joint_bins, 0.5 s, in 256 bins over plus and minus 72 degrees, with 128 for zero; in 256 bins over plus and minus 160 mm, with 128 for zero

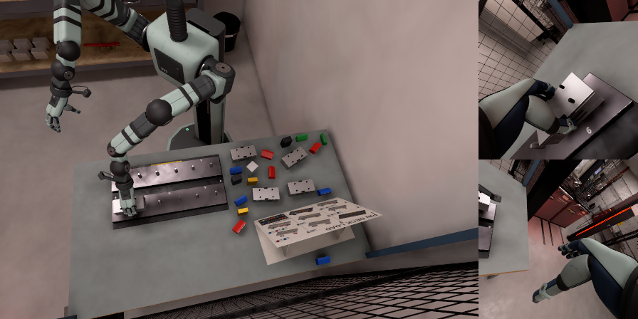R joints 153 19 32 109 38 -9 -9, 540 -160 1178, 0 0 -100, 100 0 0, 81, tips 13 -10 103, 18 89 104, 3 90 105, -11 90 102. L joints 108 -6 25 65 51 -9 30, 639 163 961, 1 -2 -100, -71 -71 0, 50, tips 13 -6 105, 17 -69 105, 4 -69 105, -11 -69 102. Torso joints 822. Base. Camera 689 636 2129, -38 -17 -91, -56 82 8

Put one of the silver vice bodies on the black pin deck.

128 128 128 128 128 128 128 255 128 128 128 128 128 128 128 128 128 128 128 128 123 127 126 124 126 129 128 109 128 128 128 128 128 128 128 128 128 128 128 128 128 128 128 128
